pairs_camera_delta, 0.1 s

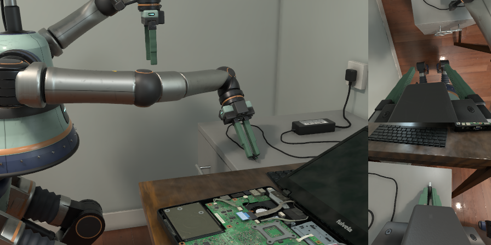R 178 78 1051, 29 89 -36, -95 21 -24, 10. L -97 -190 1187, 2 95 31, 22 30 -93, 80. Camera 394, -2 -95 -31

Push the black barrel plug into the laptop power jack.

R: position x=-5 y=-20 z=-15 rotation rx=+0.0 ry=-0.1 rz=+0.3 grip=-10 | L: position x=+0 y=+0 z=+0
